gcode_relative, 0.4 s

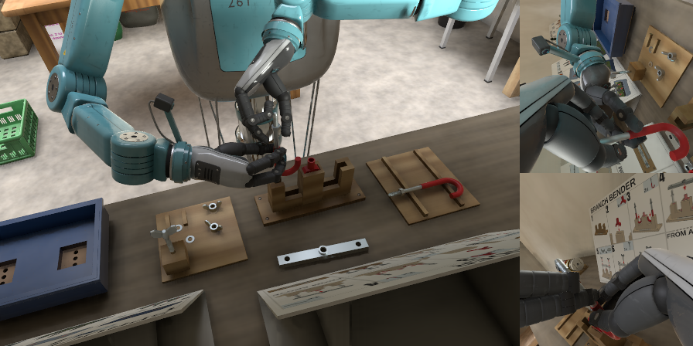R 431 -58 153, -40 88 -26, 91 41 -1, 6, tips 15 36 125, 21 56 127, 5 57 125. L 421 -54 187, 69 14 -71, -19 98 0, 11, tips 15 -28 124, 16 -65 125, 6 -43 75. Base. Camera 856 -161 565, -68 12 -72, 24 97 -6

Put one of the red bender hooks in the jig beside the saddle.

T1 G91 G1 X-0.3 Y0.0 Z-5.0 A0.3 B-0.5 C-1.1 S0.0
T2 G91 G1 X0.2 Y-0.2 Z-8.1 A0.0 B0.0 C0.0 S11.2
